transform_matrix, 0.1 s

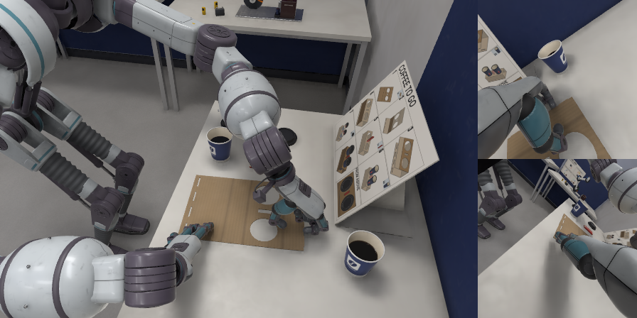R 613 -483 787, 15 0 -99, -1 100 0, 35, tips 72 128 92, 38 177 119, 7 190 126. L 833 -316 806, -14 -1 -99, -99 -3 14, 24, tips 24 -28 134, 25 -89 135, 8 -55 93. Camera 792 -825 1521, -14 71 -69, 98 20 0
right matrix: -0.989 -0.006 0.148 0.613 -0.007 1.000 -0.004 -0.483 -0.148 -0.005 -0.989 0.787; gripper: 0.035; thumb: 0.072 0.128 0.092; index: 0.038 0.177 0.119; middle: 0.007 0.190 0.126
left matrix: 0.035 -0.990 -0.140 0.833 -0.999 -0.034 -0.009 -0.316 0.004 0.140 -0.990 0.806; gripper: 0.024; thumb: 0.024 -0.028 0.134; index: 0.025 -0.089 0.135; middle: 0.008 -0.055 0.093

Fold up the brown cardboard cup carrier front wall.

right matrix: -0.990 0.001 0.138 0.613 -0.006 0.999 -0.053 -0.485 -0.138 -0.053 -0.989 0.782; gripper: 0.020; middle: 0.005 0.180 0.135
left matrix: -0.063 -0.988 -0.137 0.837 -0.998 0.065 -0.008 -0.313 0.017 0.137 -0.990 0.804; gripper: 0.023; index: 0.025 -0.086 0.135; middle: 0.008 -0.054 0.093
